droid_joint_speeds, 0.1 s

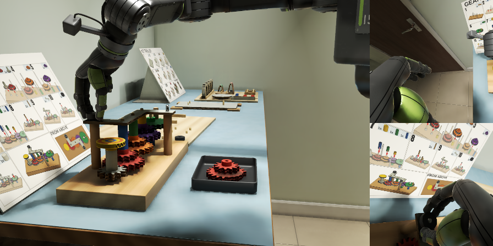R joints 85 40 -95 88 53 -97 114, 563 -298 970, 1 0 -100, 41 -91 0, 22, tips 13 29 124, 24 65 125, 6 66 125, -11 43 56, -22 41 51. L joints 108 5 -63 95 71 -116 81, 424 -45 1273, 0 0 -100, -100 0 0, 96, tips 15 12 123, 21 -106 124, 4 -106 125, -13 -107 122, -28 -104 102. Torso joints 473. Base. Camera 665 492 1108, -35 -91 -20, -93 36 0

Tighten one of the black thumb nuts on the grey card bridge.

[0.00, 0.00, 0.00, 0.00, 0.00, 0.00, 0.00, 0.72, -0.001, -0.023, 0.001, 0.000, 0.021, 0.000, 0.000, 0.021, 0.001, 0.000, 0.000, 0.000, 0.000, 0.000, 0.000, 0.00, 0.00, 0.00, 0.00, 0.00, 0.00, 0.00, 0.00, 0.000, 0.000, 0.000, 0.000, 0.000, 0.000, 0.000, 0.000, 0.000, 0.000, 0.000, 0.000, 0.000, 0.000, 0.000, 0.000, 0.000, 0.000, 0.00]
